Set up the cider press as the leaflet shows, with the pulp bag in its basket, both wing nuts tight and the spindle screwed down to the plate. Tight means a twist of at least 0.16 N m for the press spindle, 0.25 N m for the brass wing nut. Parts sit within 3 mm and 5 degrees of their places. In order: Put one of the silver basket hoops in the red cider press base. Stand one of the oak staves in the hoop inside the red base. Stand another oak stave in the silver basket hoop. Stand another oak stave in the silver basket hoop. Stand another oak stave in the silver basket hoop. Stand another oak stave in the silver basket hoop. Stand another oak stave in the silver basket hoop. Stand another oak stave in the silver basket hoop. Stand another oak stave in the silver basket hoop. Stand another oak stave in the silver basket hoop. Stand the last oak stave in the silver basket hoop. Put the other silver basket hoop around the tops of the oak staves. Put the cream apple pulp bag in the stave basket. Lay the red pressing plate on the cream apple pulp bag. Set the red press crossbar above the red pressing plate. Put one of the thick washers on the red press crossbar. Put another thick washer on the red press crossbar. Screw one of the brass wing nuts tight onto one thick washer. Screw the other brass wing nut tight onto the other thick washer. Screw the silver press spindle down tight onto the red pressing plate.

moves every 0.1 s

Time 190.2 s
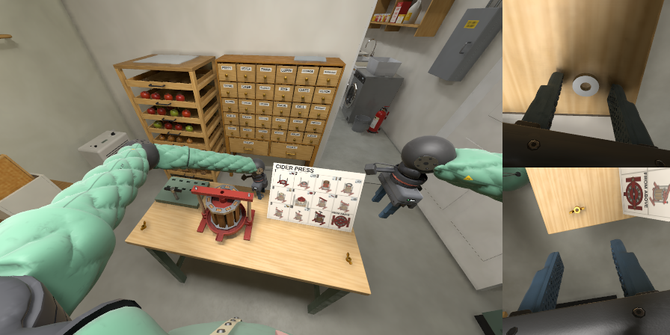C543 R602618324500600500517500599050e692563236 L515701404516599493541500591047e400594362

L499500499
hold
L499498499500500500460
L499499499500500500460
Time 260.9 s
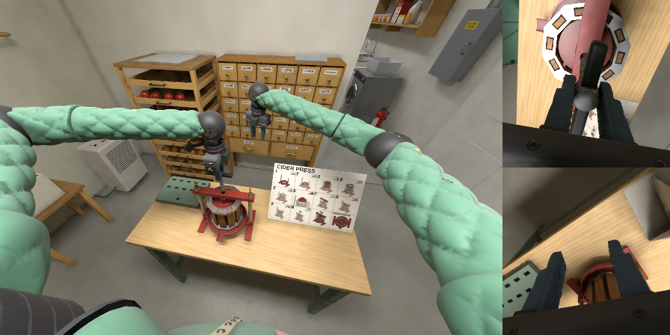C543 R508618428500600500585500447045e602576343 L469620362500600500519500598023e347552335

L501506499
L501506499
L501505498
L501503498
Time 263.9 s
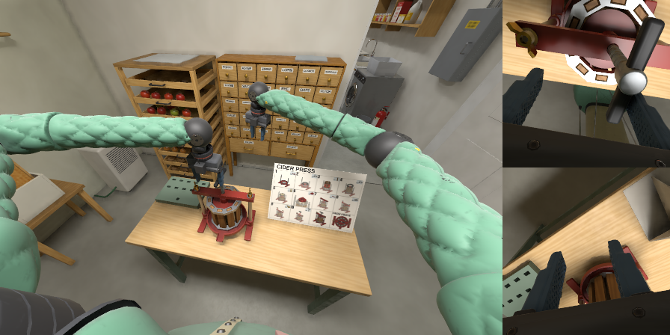C543 R508618428500600500585500447045e602576343 L458623357501600501598500478085e337553324

L477499507500483501500
R502499500500500501500 L487500518499483501500e497499497
L500500523499483500500e509497510
R502500500 L511499522500483500500
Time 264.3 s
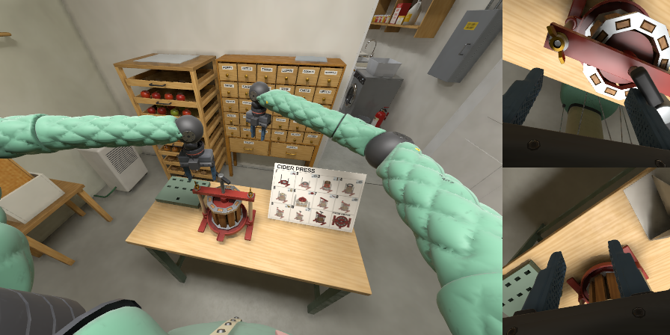C543 R509618429500600500585500447045e603576344 L452624364500600500600500503084e335553321

L522499512501483501500
L529500500501483501500
L530499486500483500500
L525498473500483500500
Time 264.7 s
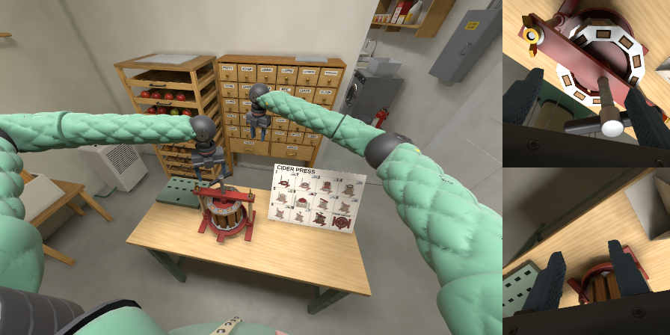C543 R508619428500600500585500447045e603577343 L462625365500600500596500528084e342554330

L517498464500483500500e509501509
L507499461500483500500e501501501
L494499466500483500500
L484499475500483500500
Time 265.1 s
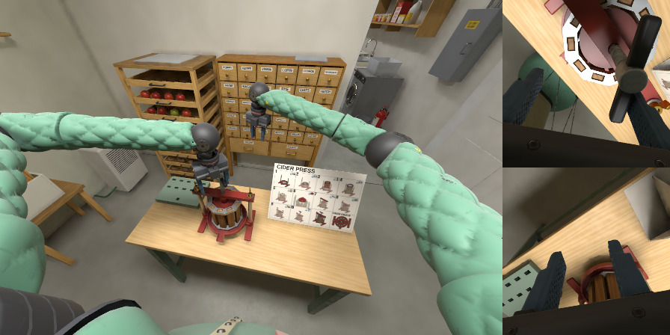C543 R508618428500600500585500447045e602576343 L465624351500600500586500552085e342553330

L477500488500483500500
L476500501500483500500
L482499514500483500500
L493499521500483500500
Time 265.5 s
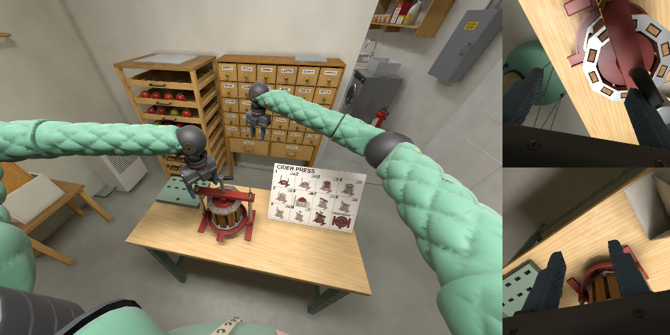C543 R508618428500600500585500447045e603576344 L456624351500600500570500572084e335555321

L507499524500483500500
L520500520500484500500e521499524
L531500510500483500500e526498530
L537499498500483500500
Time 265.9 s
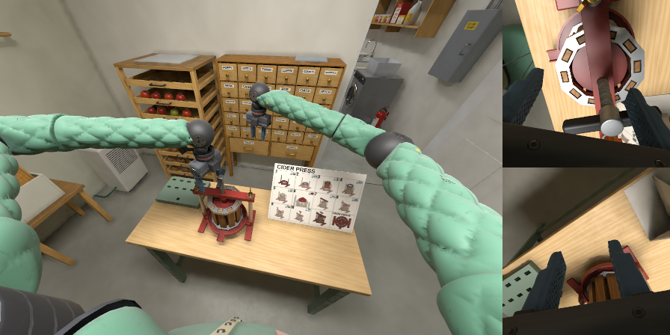C543 R509618428500600500585500447045e603576343 L462625359500600500549500587084e341554329

L536498485501483500500
L531499476501483500500
L518499469500483500500
L505499468500483500500
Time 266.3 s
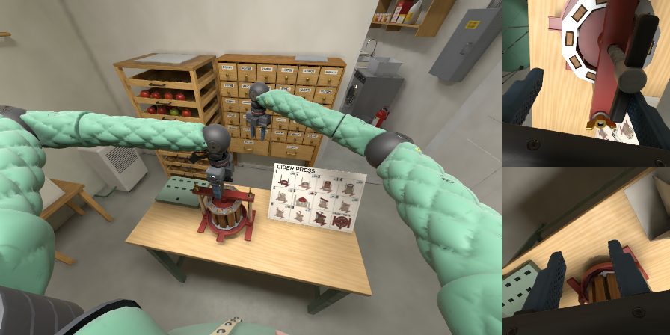C543 R508618428500600500585500447045e602576343 L474625350500600500525500597085e350555338

L491499474500484500500e489501491
L481499483500483499500
L477500497499483500500
L479500508499483500500
